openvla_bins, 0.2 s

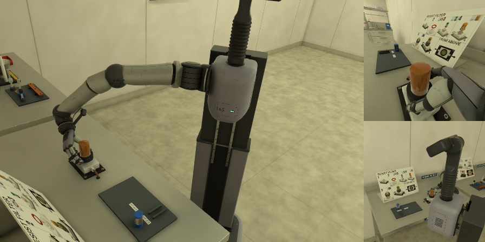R -383 134 1118, 63 72 30, -17 50 -85, 68, tips 13 -1 105, 20 79 105, 5 80 105, -8 33 55. Base. Camera 776, 7 -85 -52

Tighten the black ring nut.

128 128 128 129 117 121 185 128 132 128 128 124 128 128 124 128 128 128 128 128 128 128
